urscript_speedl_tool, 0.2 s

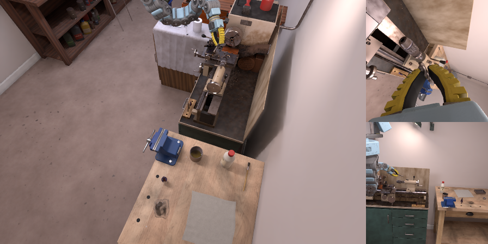R 228 787 1037, 25 62 -74, 54 -73 -43, 8. Base. Camera 1117, 0 86 52, 100 0 0

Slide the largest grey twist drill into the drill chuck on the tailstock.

speedl(in_tool([0.212, -0.010, -0.056, 0.06, 0.05, -0.68]), a=5)
rq_move(236)
set_base([0.000, 0.000, 0.00])
